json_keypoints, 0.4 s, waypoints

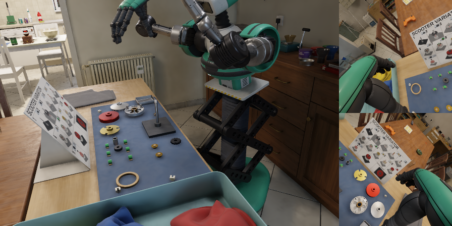R 419 -223 443, 0 0 -100, 100 0 0, 96, tips 15 -12 123, 21 106 124, 4 106 125, -13 107 122, -28 104 102. L 599 162 455, 0 0 -100, -100 0 0, 96, tips 15 12 123, 21 -106 124, 4 -106 125, -13 -107 122, -28 -104 102. Base. Camera 943 913 572, -47 -78 -43, -84 54 -6
{"right": {"points": [419.2, -223.5, 562.6, 361.1, -223.4, 442.7, 477.1, -223.4, 442.6], "thumb": [14.9, -12.0, 123.1], "index": [21.1, 105.6, 124.2], "middle": [3.9, 106.2, 125.3], "ring": [-12.6, 106.7, 121.6], "little": [-28.2, 104.4, 102.2]}, "left": {"points": [598.6, 162.1, 574.8, 540.8, 162.0, 454.8, 656.8, 162.1, 454.9], "thumb": [15.1, 12.0, 123.1], "index": [21.1, -105.7, 124.2], "middle": [4.0, -106.2, 125.3], "ring": [-12.5, -106.9, 121.5], "little": [-28.1, -104.4, 102.2]}, "base": [0.0, 0.0, 0.000]}

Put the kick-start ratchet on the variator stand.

{"right": {"points": [418.4, -223.7, 563.0, 360.4, -223.5, 443.0, 476.4, -223.5, 443.1]}, "left": {"points": [597.6, 162.0, 575.4, 539.9, 161.9, 455.3, 655.9, 162.0, 455.6]}, "base": [29.3, -7.5, 0.000]}
